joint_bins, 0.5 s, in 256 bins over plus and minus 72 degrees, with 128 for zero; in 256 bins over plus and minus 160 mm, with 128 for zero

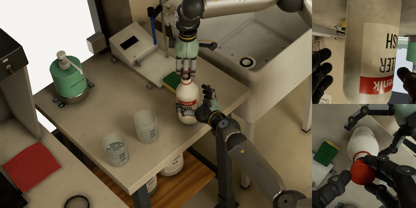R joints 127 32 -136 58 -81 37 20, 657 -408 244, 9 0 -100, 3 100 0, 33, tips 0 -28 144, 23 9 147, 0 23 146, -23 6 146. L joints 66 -14 -87 54 -4 -13 -22, 642 -397 108, 50 -82 -27, 86 52 0, 98, tips 0 60 146, 23 -56 147, 0 -56 147, -23 -56 147. Torso joints 680. Camera 572 833 1465, 11 -66 -74, -99 -4 -11

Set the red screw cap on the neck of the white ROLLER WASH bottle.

128 128 128 128 128 128 128 37 128 128 128 128 128 128 128 128 128 128 128 128 129 122 128 118 128 132 128 150 128 128 128 128 141 128 128 141 128 128 141 128 128
